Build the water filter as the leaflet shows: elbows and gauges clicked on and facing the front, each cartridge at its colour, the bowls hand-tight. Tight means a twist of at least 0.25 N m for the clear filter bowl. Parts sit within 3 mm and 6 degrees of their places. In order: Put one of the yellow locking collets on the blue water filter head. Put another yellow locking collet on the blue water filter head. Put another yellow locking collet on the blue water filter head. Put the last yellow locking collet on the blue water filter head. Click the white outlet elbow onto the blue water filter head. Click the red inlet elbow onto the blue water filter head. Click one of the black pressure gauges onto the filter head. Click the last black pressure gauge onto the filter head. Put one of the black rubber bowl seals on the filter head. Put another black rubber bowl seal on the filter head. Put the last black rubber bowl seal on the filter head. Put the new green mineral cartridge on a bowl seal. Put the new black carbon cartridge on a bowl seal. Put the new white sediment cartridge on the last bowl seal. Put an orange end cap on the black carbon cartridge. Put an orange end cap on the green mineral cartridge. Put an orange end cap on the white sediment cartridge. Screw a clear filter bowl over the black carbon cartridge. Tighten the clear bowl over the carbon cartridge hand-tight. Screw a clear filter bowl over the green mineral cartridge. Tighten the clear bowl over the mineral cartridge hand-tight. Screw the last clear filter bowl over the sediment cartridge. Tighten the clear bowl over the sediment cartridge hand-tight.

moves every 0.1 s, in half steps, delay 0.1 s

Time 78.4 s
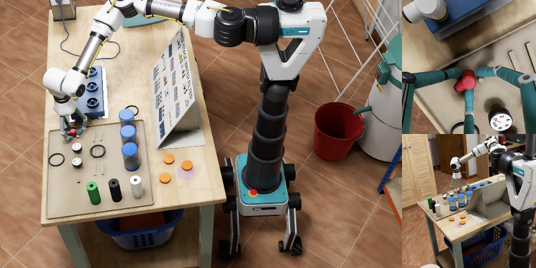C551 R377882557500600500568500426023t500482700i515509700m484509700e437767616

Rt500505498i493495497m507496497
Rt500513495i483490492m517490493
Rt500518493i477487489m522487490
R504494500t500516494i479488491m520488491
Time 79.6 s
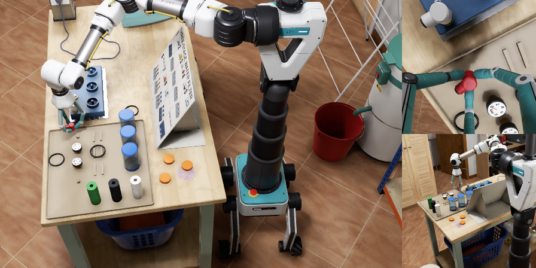C551 R377872559500600500567500426015t500486698i512508699m488508699e439765620

R490412605500504500500
R484432633500506500500
R482452650500508500500e541490564
R479470658502508499500e539498556
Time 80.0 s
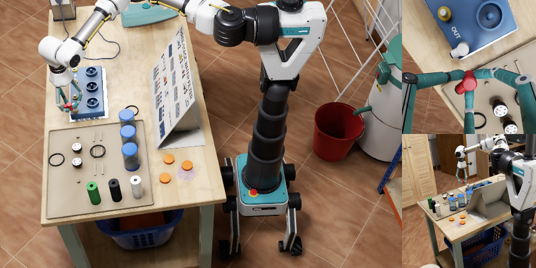C551 R375859575500600500565500424015t500486698i512508699m488508699e445761631

R480484660502508499500e535508549
R478496661502508499500e529510539
R481504661500508500500
R481510661500508500500
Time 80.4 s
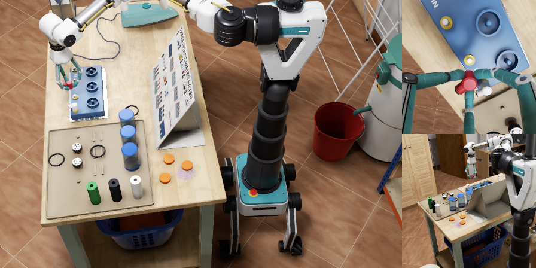C551 R371857601500600500562500421015t500486698i512508699m488508699e452760641

R482512659501508502500
R482518650503508501500t500519493m526485487
R485522635503506501500
R487528609503506501500
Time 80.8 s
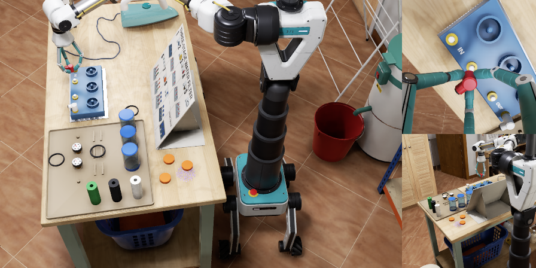C551 R368859627500600500558500419015t500486698i512507699m488508699e457762646

R492532579
R496532548t500520493i472484486m527484487
R500526522
R504518507
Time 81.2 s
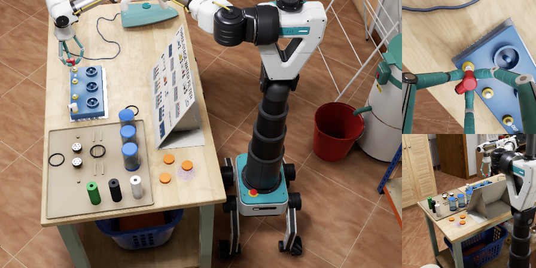C551 R366865639500600500557500418015t500486698i512507699m488508699e457767647

R504510500
R504504498
hold
hold
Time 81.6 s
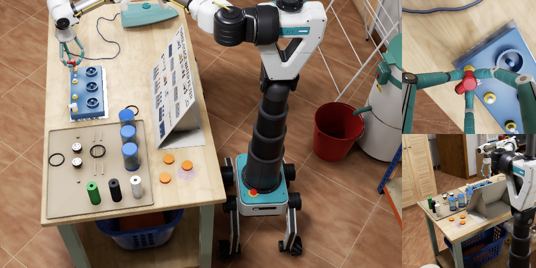C551 R366867640500600500557500418015t500486698i512507699m488508699e457768647

R504498498
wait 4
R504496495
hold
R504496495
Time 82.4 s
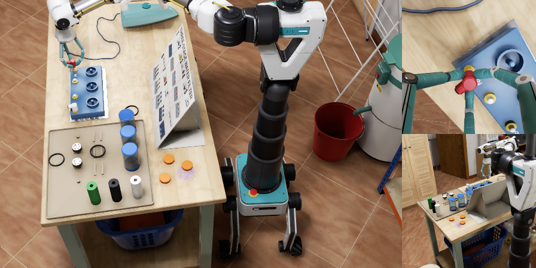C551 R366867640500600501557501418015t500486698i512507699m488508699e457768646

hold
hold
R504500498496508497500t500519493i472485486m526484487
R504502498495516496500
R502506499495516494500
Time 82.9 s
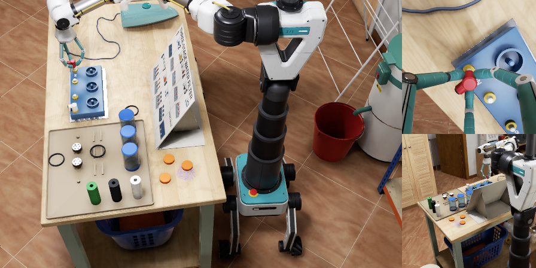C551 R366868640500600500555500417015t500486698i512508699m488507699e456769646

R504508498497512495500t500520493i471484486m528484487
R504512498
R504516498
R504518498
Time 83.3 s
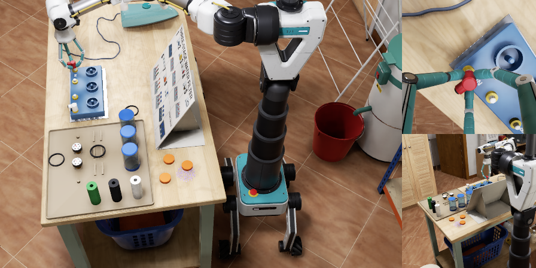C551 R366870640503600498549497413015t500486698i512508699m488507699e455771644

R504518498
R504516498
R505514497
hold
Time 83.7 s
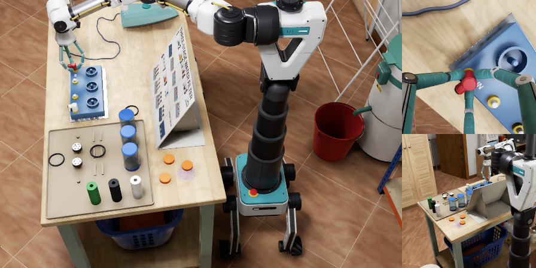C551 R366873640503600498549497413015t500486698i512508699m488507699e454773644

hold
R504502498
R503498496
R503494496
R503492496
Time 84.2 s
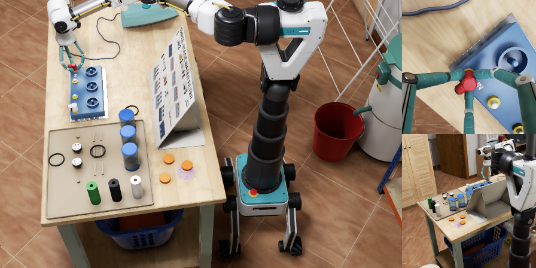C551 R366873640503600498549497413015t500486698i512508699m488507699e454773643

hold
Rt500519493i472484486
hold
hold
Rt500510497i486492494m514492494
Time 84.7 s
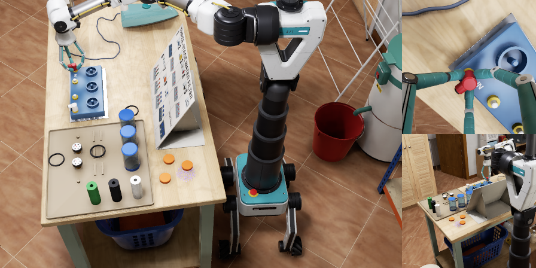C551 R366873640503600498549497413015t500486698i512508699m488507699e454773643

R504494498t500501500i499500500m500500501
R504496498t500499500i501500500m499500500
R505498497t500498500i501501500m499500500
R505498497t500498499i501501499m499500499
R505494497t500498500i501501500m498501500
R504484498t500491500i508504500m492504500
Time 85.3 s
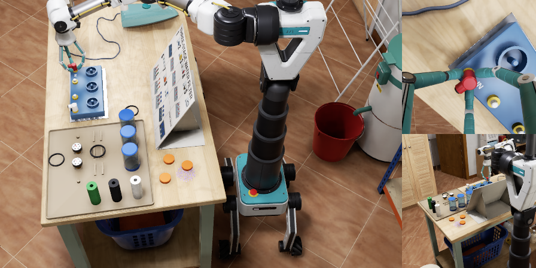C551 R366873640503600498549497413021t500483698i515509699m486509699e454773644

R505472497t500485501i512507500m487507500
R505458488t500487501i512506500m488507500
R509446475t500493501m492504500
R515438442501498502500t500497500
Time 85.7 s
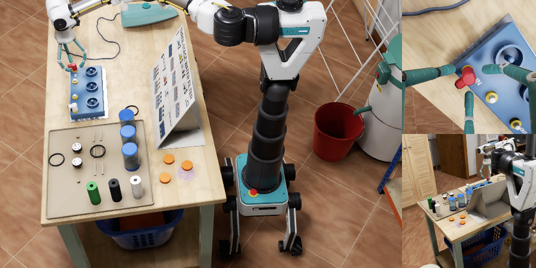C551 R366868639503600498549497413050t500468699i527516699m473516699e455771644

R520438410
R527446375501496502500t500499500
R530458351501496502500
R533470336501494502500
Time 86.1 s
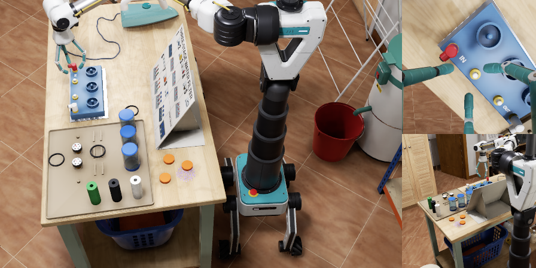C551 R369860625502600499551498414053t500466699i528516699m471516699e456764646

R535480330501494502500
R536488327501494502500
R536494327
R536498327501496502500
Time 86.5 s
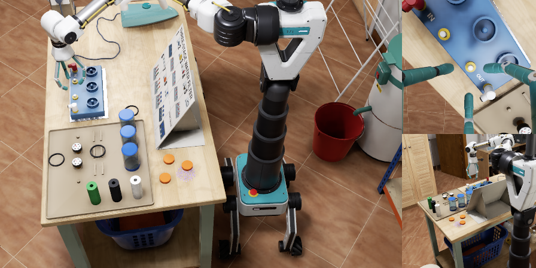C551 R373857598501600500553500415053t500466699i528516699m471516699e453759643

R536500327500494500500e448512428
R536502327500494500500
R535506330500494500500
R534508328498494501500
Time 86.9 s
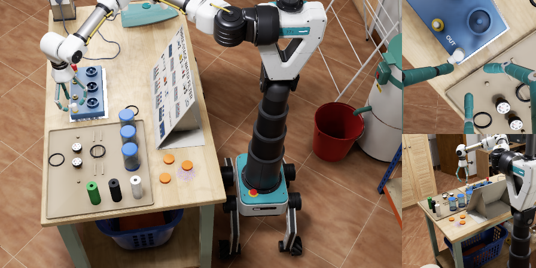C551 R378857571500600500556500417053t500466699i528516699m471516699e446759633

R534510328e447520395
R535514330498494501500e450522388
R535518335e453526380
R533526347500496500500
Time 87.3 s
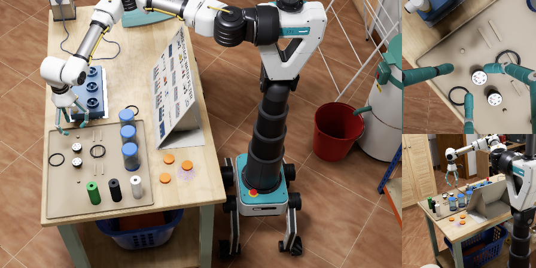C551 R383859544500600500558500419053t500466699i528516699m471516699e438761618

R529530367500496500500
R522534400
R515536433
R509530466498498501500
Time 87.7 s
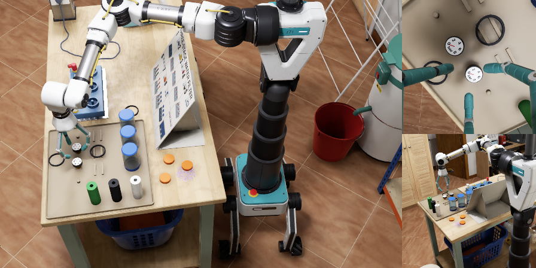C551 R387865523500600501560500420053t500466699i528516699m471516699e433764601

R506522486
hold
R504504500
hold
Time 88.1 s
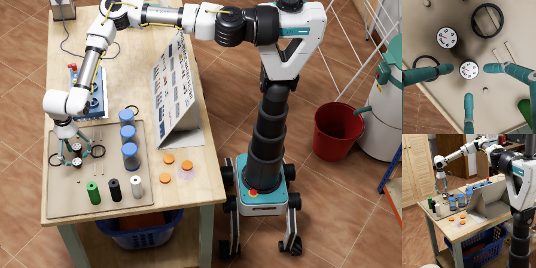C551 R387869520500600500560500420053t500466699i528516699m471516699e432764596

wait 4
R502496504
R501496506
hold
R503498505
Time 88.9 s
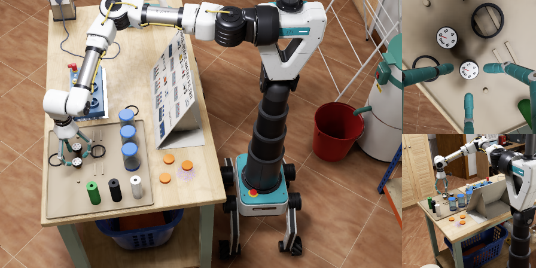C551 R387869520500600500560500420053t500466699i528516699m471516699e432764596

hold
hold
hold
R504508503
R504520503
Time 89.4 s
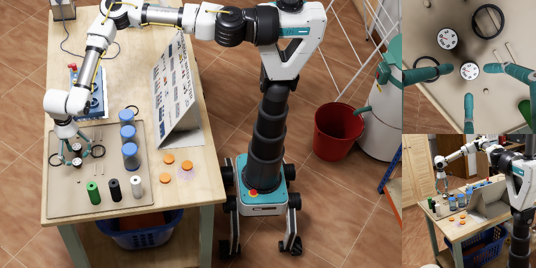C551 R387869520500600500560500420053t500466699i528516699m471516699e432764597

R503534501
R503540501
R503538501
R503530501
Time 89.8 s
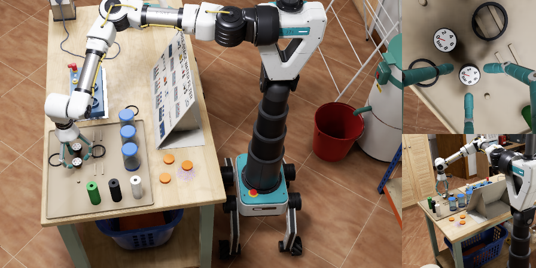C551 R387874520500600500560500420053t500466699i528516699m471516699e432765595

R503518501
R503510501
hold
R504500503
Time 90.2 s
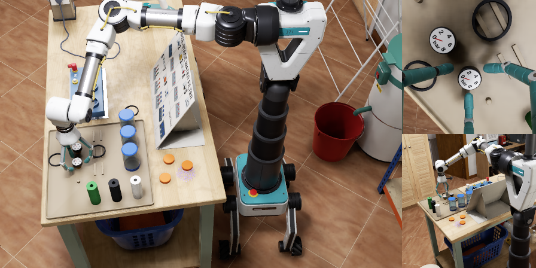C551 R387878520500600500560500420053t500466699i528516699m471516699e431765593

hold
hold
Rt500505500i495497500m504498500
Rt500511500i491495500m509495500
Rt500502500i499500500m501500500
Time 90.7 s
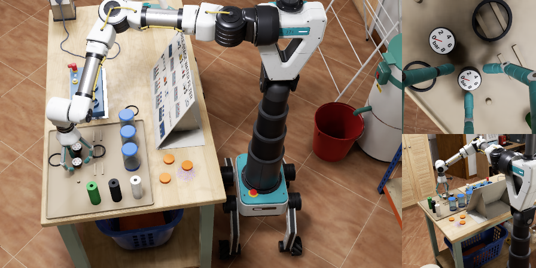C551 R387878520500600500560500420048t500469699i526515699m473515699e431765593

Rt500508498i490494497m511494497
Rt500502500i498499500m502499500
Rt500504501i497498501m503498501
Rt500504499i493496499m506496499
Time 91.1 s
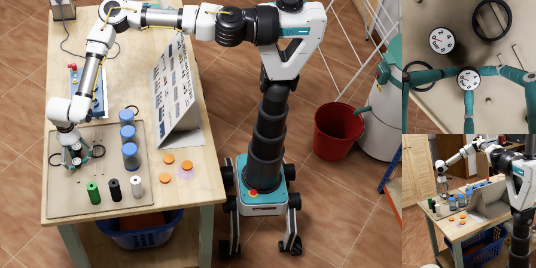C551 R387878520500600500560500420036t500476699i521512699m479512699e431765593

Rt500515495i478487492m521488492
Rt500525490i467481484m533481485
Rt500522492i470483486m530483487
R503494501i471483487m529483488
R503490501t500522492i470482486m531482486
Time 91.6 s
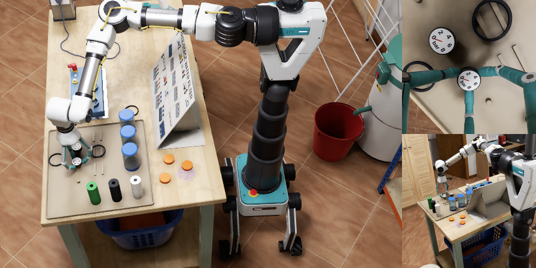C551 R387878520500600500560500420031t500478698i519511699m481512698e431765593

R503482501t500523492i468481485m532481485
R504472503e499506503
R502458508t500524492i467480484m534480485e502504512
R500444518e504502525
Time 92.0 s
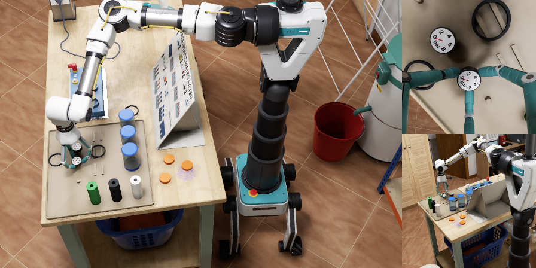C551 R387876520500600500560500420031t500478698i519511699m481512698e431765594

R496434543
R489430578
R483432613
R477440641e531482601
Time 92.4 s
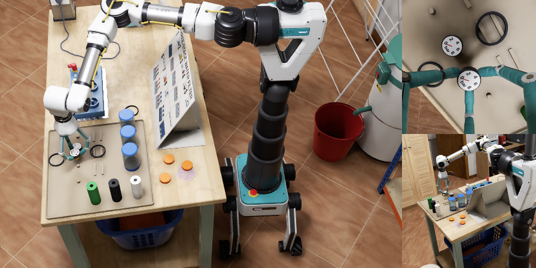C551 R386867526500600500560500420031t500478698i519511699m481512698e433764602

R475450658e537484605
R472460666e542488602
R471468669e541492591
R472474671e545490585
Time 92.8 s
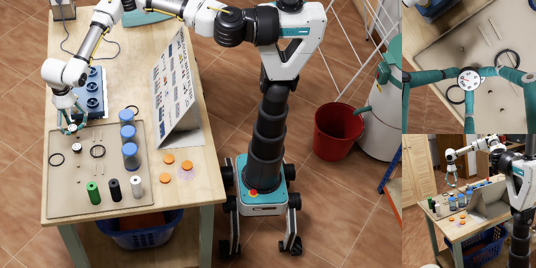C551 R382859549500600500560500420031t500478698i519511699m481512698e439761620

R472480671e545492576
R472486671e542496566
R472494662e539504556
R475506649e529510541
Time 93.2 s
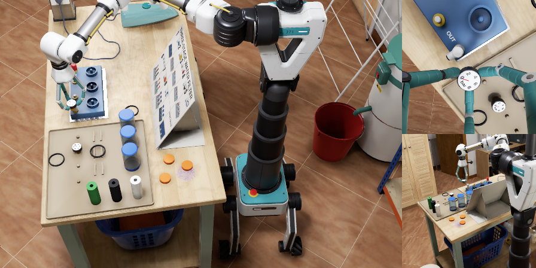C551 R377856576500600499560500420031t500478698i519511699m481512698e447759635

R481520618e518518526
R487534583
R494536548
R499532523
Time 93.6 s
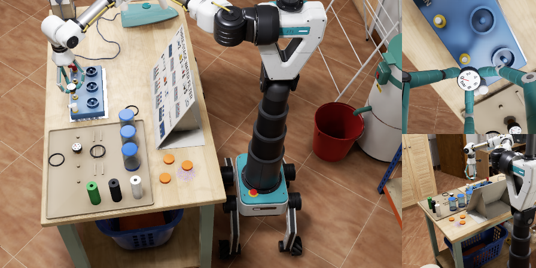C551 R373858598500600499560499420031t500478698i519511699m481512698e453760642

R502520508
R503512501t500523492
hold
hold
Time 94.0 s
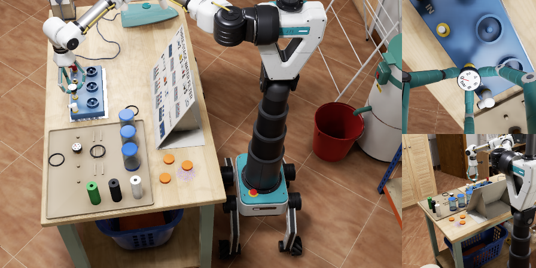C551 R373863601500600500560500420031t500478698i519511699m481512698e453762642

hold
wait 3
R503498496
R503498494
hold
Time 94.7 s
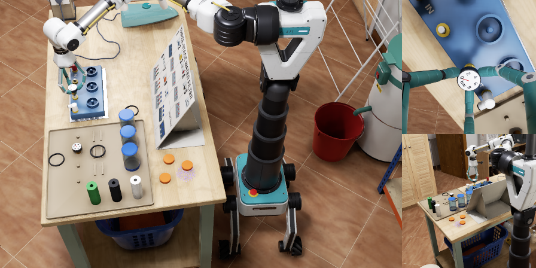C551 R373864601500600500560500420031t500478698i519511699m481512698e453762642

hold
R503496496
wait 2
R504498498t500523493i466481484m534480484
R504502500499502498500
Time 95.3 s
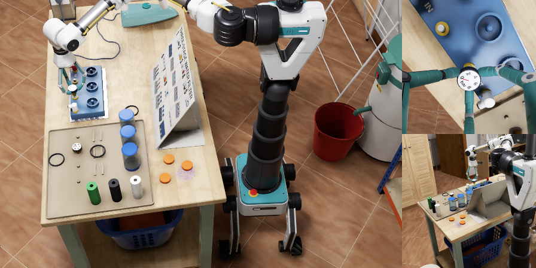C551 R373864600500600500560500420031t500478698i519511699m481512698e452762642

R506506499
R504508498
R504512498
R504514498t500522493i467481484m533481485
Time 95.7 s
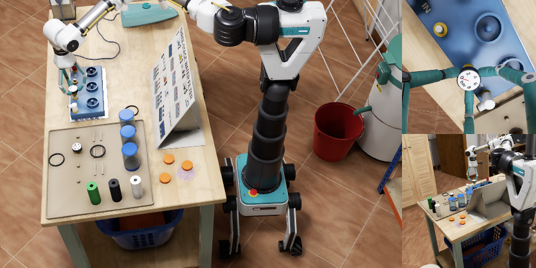C551 R373865600501600499560499420031t500478698i518511698m481511698e452762641

R504516498
R504518498
R503516496
R503512496
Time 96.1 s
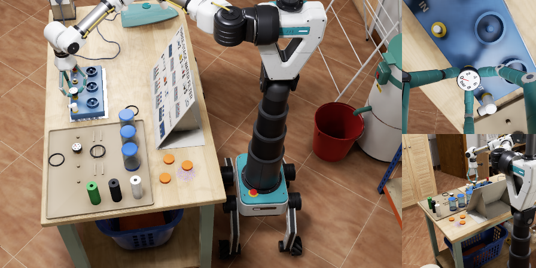C551 R373868600501600499560499420031t500478698i518511698m481511698e452764641

Rt500523493m534481484
Ri466480484m535481484
R504502498
R504498498
R504494498
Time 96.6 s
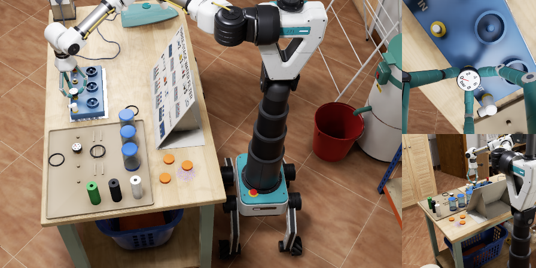C551 R373869600501600499560499420031t500478698i518511698m481511698e451764641

R504492498
hold
hold
hold
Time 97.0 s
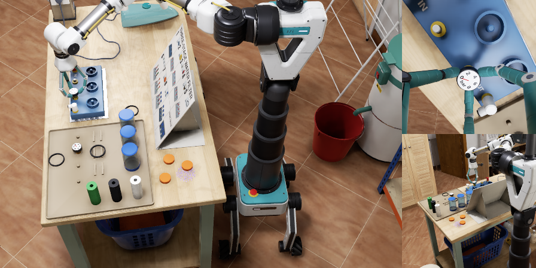C551 R373868600501600499560499420031t500478698i518511698m481511698e452764641

R504494498t500512497i482490494m518490494
R504496498t500500499i500500501m500500501
Rt500499500i501500500m499500500
R504498498t500499500i501501500m499501500
Rt500499500i501501499m499501499
R504496498t500498500i502501500m499501500
R504486498t500492501i507504500m494504500
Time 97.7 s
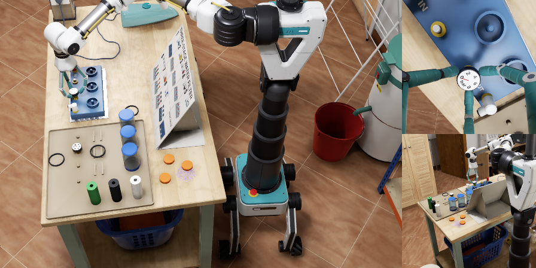C551 R373868600501600499560499420037t500475698i521513699m478513699e452764641

R503474496m494504501
R505462484500498500500i506503501m495503501
R509458466i503501500
R516460435500496500500t500499500m499500500
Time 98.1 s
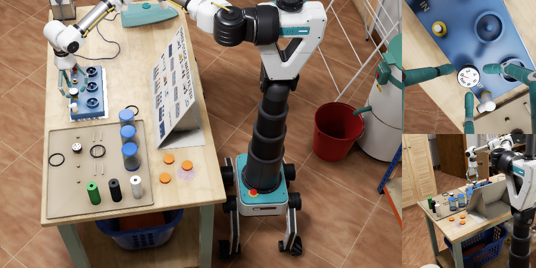C551 R373866600501600499560499420051t500467699i528516699m472516699e452762641

R520466406501494502500m499500500
R526476373501492502500e466500452
R530486355500492500500e456510437
R531494344500492500500e453512428
